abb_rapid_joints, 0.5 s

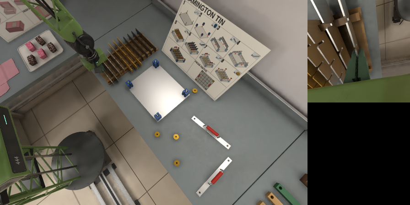R joints -16 47 128 1 5 -80, 661 176 878, 0 0 -100, -100 -8 0, 2. Torso joints 755. Base. Camera 707 -361 1556, 12 30 -95, 83 -56 -7
MoveAbsJ [-16.2,46.8,127.6,1.4,5.4,-79.9], vmax, fine, tool0;
g_MoveTo 2.3;
Set_torso [755.0];
Set_base [0.0,0.0,0.0];

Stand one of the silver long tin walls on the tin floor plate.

MoveAbsJ [-16.3,43.9,127.7,0.9,8.3,-79.4], vmax, fine, tool0;
g_MoveTo 0.0;
Set_base [0.0,-0.1,0.0];
